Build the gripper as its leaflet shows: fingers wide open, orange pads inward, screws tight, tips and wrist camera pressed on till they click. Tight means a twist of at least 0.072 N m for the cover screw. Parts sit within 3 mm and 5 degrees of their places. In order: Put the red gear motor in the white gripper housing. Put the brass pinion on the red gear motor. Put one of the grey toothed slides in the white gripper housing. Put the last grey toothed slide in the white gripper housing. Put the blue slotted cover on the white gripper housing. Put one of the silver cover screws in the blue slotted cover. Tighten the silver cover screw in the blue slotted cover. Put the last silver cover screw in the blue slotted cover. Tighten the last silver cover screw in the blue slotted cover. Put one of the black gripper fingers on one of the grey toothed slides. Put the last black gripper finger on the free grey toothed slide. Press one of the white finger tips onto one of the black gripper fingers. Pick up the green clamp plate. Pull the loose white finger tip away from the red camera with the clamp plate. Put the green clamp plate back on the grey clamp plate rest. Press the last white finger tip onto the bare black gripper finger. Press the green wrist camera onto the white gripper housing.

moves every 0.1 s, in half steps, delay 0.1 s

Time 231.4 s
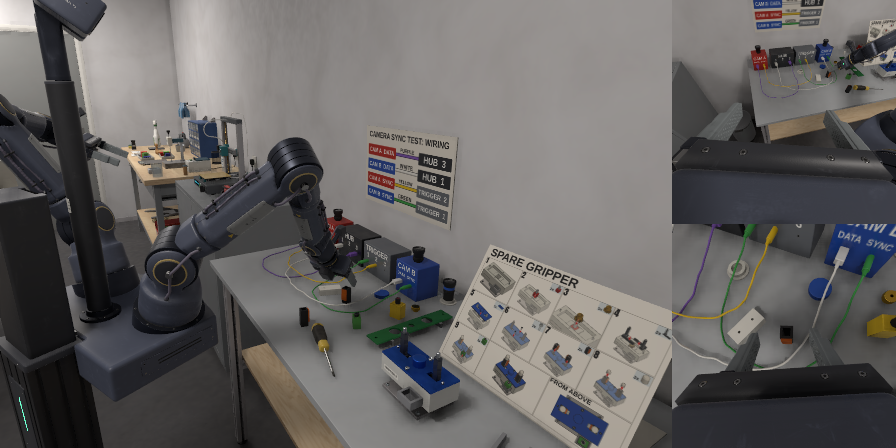C517 R507640550533577555585501448067e481538464 L334554589587543523522505403110e303514502

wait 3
R499500498
hold
R499500498
hold
hold
R501508504499506498474
R505520507499512498500
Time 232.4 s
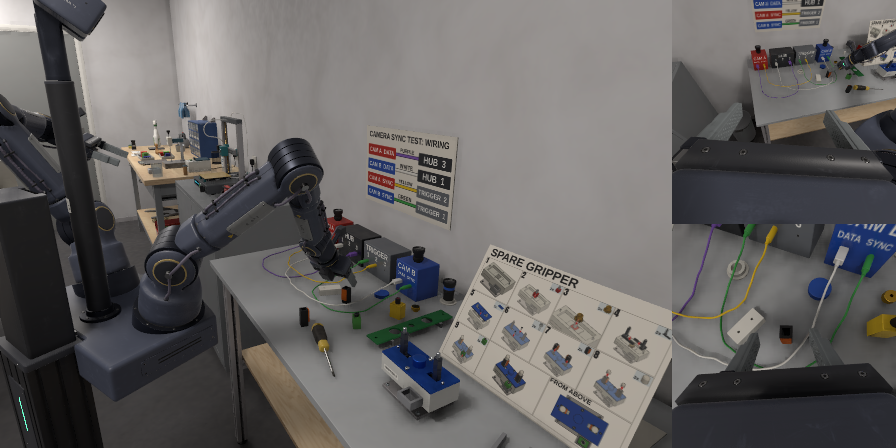C517 R507640550533577555585501448067e481538464 L334554589587543523523505403110e303514502

R508530510500514500500
R511536511500514500500
R509534512
R503528509
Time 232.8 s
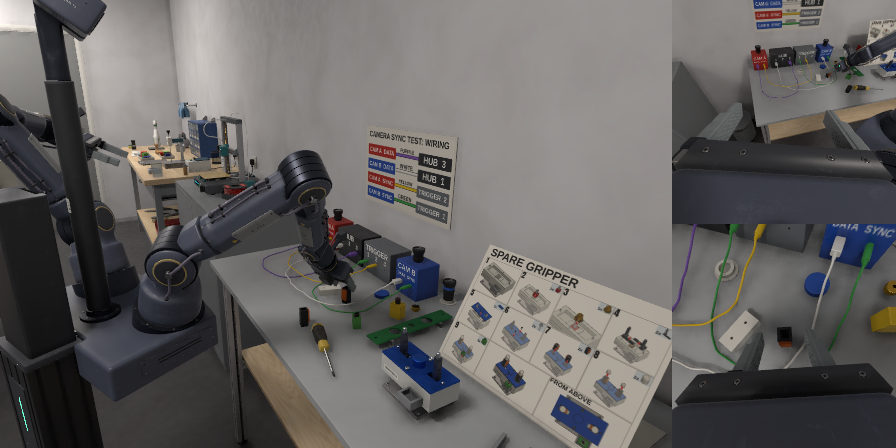C517 R509646552538577552580501440047e486545466 L334554589587543523523505403110e303514502

R502518506
R501510502
R500504500
hold
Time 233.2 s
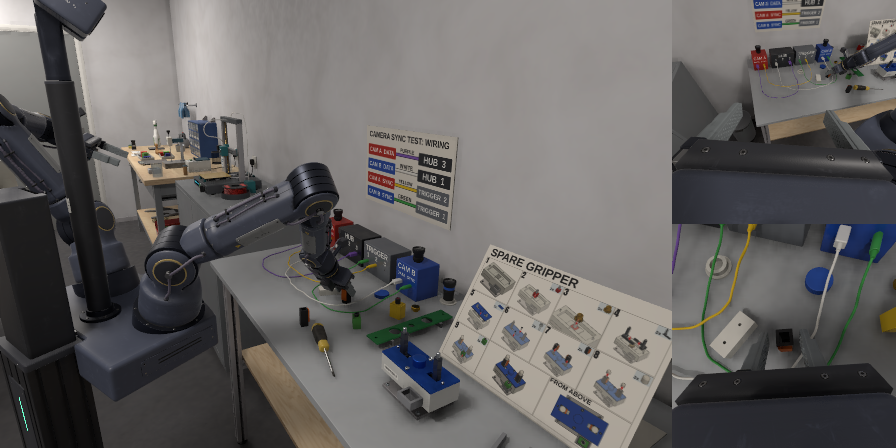C517 R510651553539577551579500439041e489551468 L334554589587544523523505403110e303514502

hold
R499498498500500500460
hold
hold
hold
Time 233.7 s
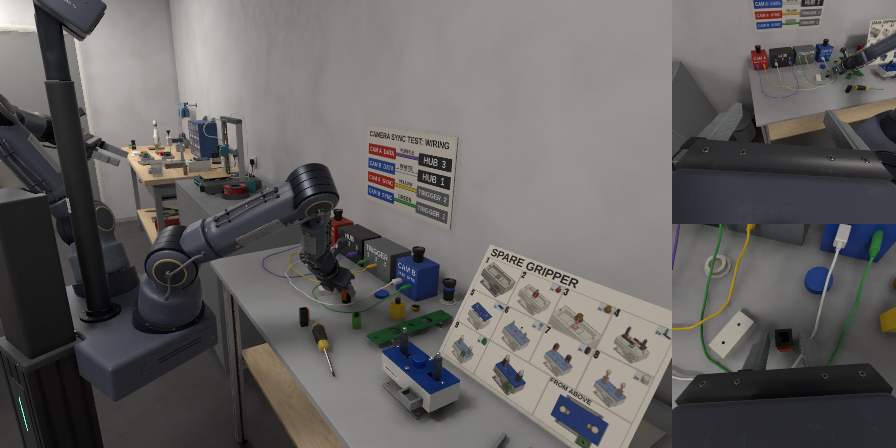C517 R510651553539577551579500439031e489551468 L334554589587543523523505403110e303514502

hold
hold
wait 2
R500478496500504500500
R503458486500508500500
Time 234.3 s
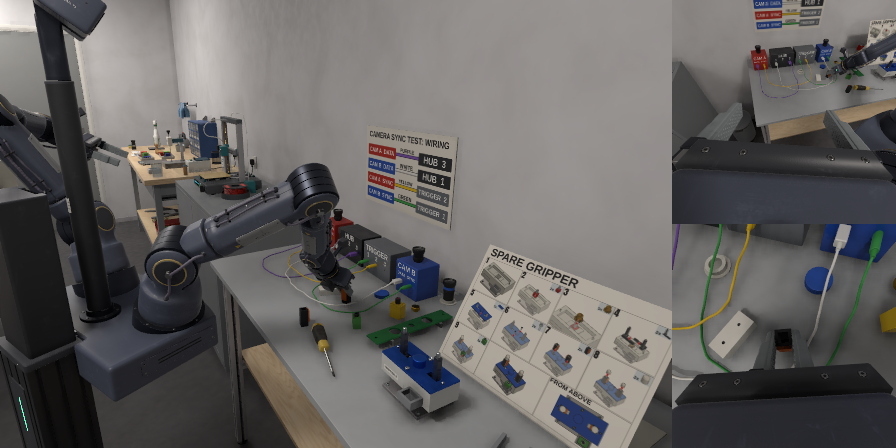C517 R510651553539577551579500439020e489551468 L334554589587543523523505403110e303514502

R510450464500518500500
R518452444500528500500
R525458435500534500500
R532462432500538500500
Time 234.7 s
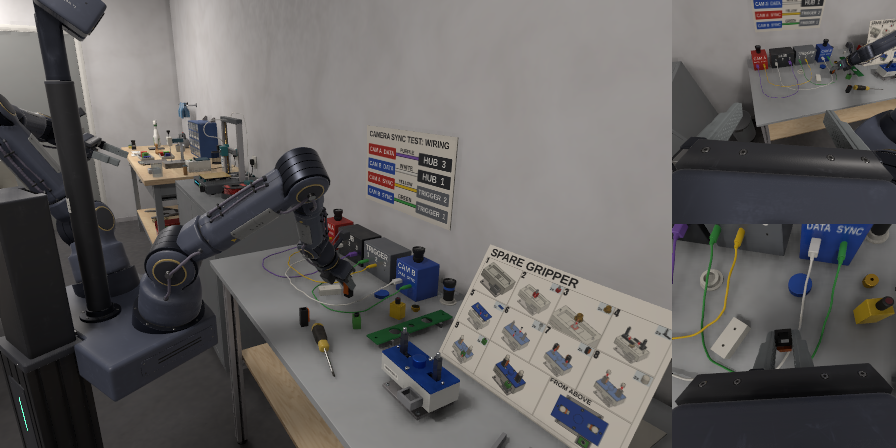C517 R512642547545577546571501430020e484541465 L334554589587543523523505403110e303514502

R536466435500538500500
R540468440500538500500
R541468444500538500500
R544468445498540501500
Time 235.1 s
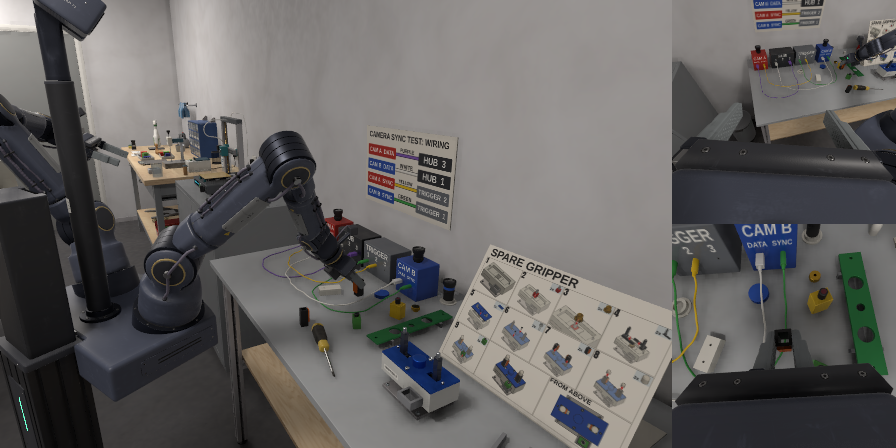C517 R520635533555577533550501413020e477533461 L334554589587543523523505403110e303514502

R542468448498540501500
R542470448500538500500
R540470442499538498500
R536472437498538501500
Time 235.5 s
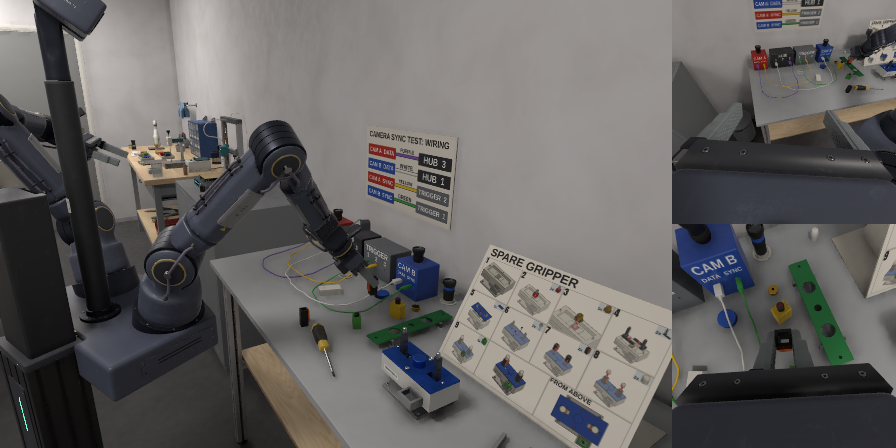C517 R529628522562577516523501403020e473529460 L334554589587543523523505403110e303514502

R533472434500538500500
R529474429500538500500e489492487
R524476423500540500500
R521476420498538501500
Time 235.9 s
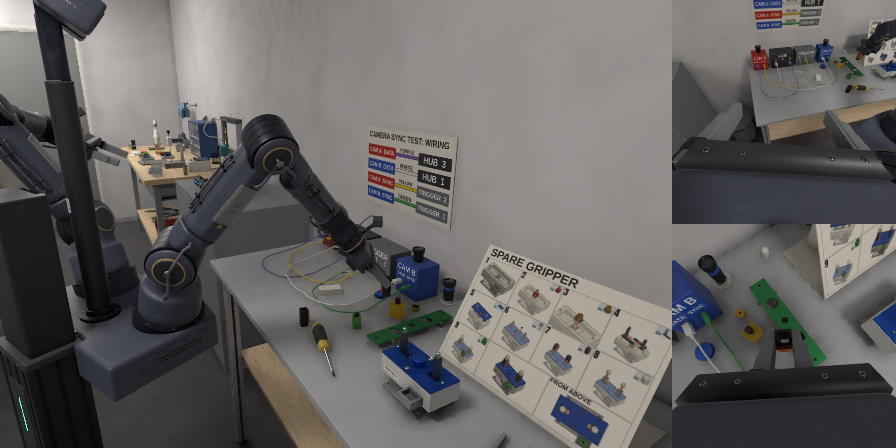C517 R537623508563577498495501400020e470526459 L334554589587543523522505403110e303514502

R518478412497538499500
R514478407499538498500
R510480402500540500500
R508480401500538500500
